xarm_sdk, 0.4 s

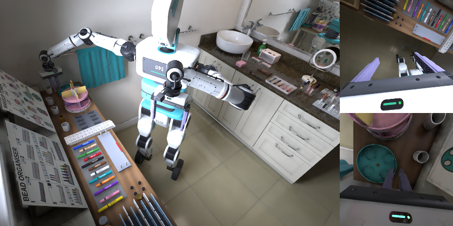R 214 -761 53, 0 1 -100, 91 -41 0, 20. L 407 168 354, 0 0 -100, 0 -100 0, 128. Base. Camera 970 349 961, -70 -22 -68, -39 92 10
right.set_servo_cartesian([213.9, -761.1, 52.9, -179.9, -0.3, 65.6])
right.set_gripper_position(131)
left.set_servo_cartesian([406.9, 168.1, 353.9, 179.9, 0.0, 0.1])
left.set_gripper_position(850)
base.move(0.0, 0.0, 0.0)

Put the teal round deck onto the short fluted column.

right.set_servo_cartesian([214.5, -760.7, 44.4, -180.1, 0.0, 65.5])
base.move(0.2, 0.0, 0.0)
